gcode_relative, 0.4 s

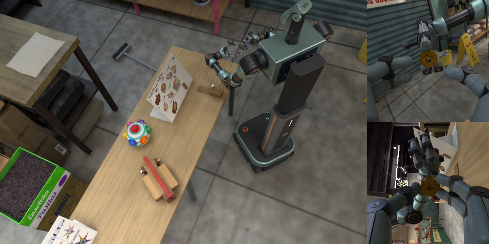R 498 11 176, 0 100 0, 5 0 -100, 20, tips 0 -18 144, 12 19 146, -12 19 146. L 500 45 171, 0 -100 0, -94 0 -34, 41, tips 0 30 129, 12 -28 131, -12 -28 130. Base. Camera -743 879 1845, 45 -11 -88, -42 -90 -11

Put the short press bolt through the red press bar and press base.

T1 G91 G1 X0.0 Y0.3 Z0.0 A0.0 B0.0 C0.0 S5.4
T2 G91 G1 X-0.2 Y16.0 Z-0.2 A0.0 B0.0 C0.0 S40.7
